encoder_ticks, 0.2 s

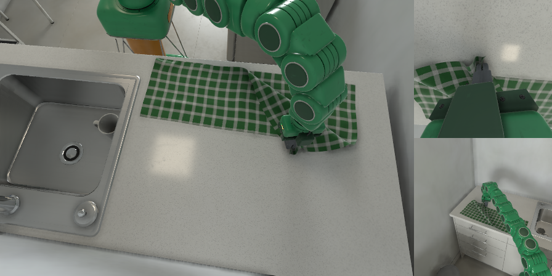R joints 49 25 -4 1 -2 32 34, 668 -606 925, 2 -10 -100, -97 -24 0, 2. Camera 491 -854 1564, -9 34 -93, 99 13 -5
2601,2336,2008,2054,2030,2416,2438,2

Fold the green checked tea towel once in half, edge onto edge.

2600,2336,2007,2056,2030,2415,2440,3
